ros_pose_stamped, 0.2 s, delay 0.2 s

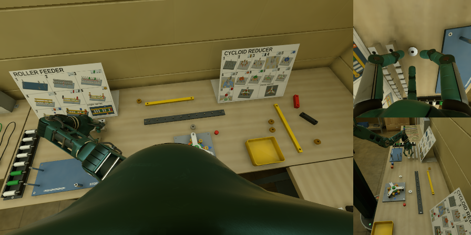R 422 389 60, 0 1 -100, -82 57 0, 41, tips 0 -29 153, 25 14 152, -25 14 152. Base. Camera 95 -5 792, 48 -4 -88, -8 -100 0
pose: {position: {x: 0.4225, y: 0.3892, z: 0.0598}, orientation: {x: -0.464, y: 0.886, z: 0.003, w: 0.002}}
gripper: {position: 0.0409}
thumb: {thumb_x: 0.0000, thumb_y: -0.0288, thumb_z: 0.1527}
index: {index_x: 0.0248, index_y: 0.0143, index_z: 0.1523}
middle: {middle_x: -0.0250, middle_y: 0.0145, middle_z: 0.1522}
base: {forward: 0.0000, left: 0.0000, turn_left: 0.000}

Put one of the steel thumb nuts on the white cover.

pose: {position: {x: 0.4219, y: 0.3890, z: 0.0180}, orientation: {x: -0.464, y: 0.886, z: 0.003, w: 0.002}}
gripper: {position: 0.0299}
thumb: {thumb_x: 0.0000, thumb_y: -0.0213, thumb_z: 0.1527}
index: {index_x: 0.0208, index_y: 0.0123, index_z: 0.1523}
middle: {middle_x: -0.0210, middle_y: 0.0125, middle_z: 0.1523}
base: {forward: 0.0001, left: 0.0000, turn_left: 0.000}
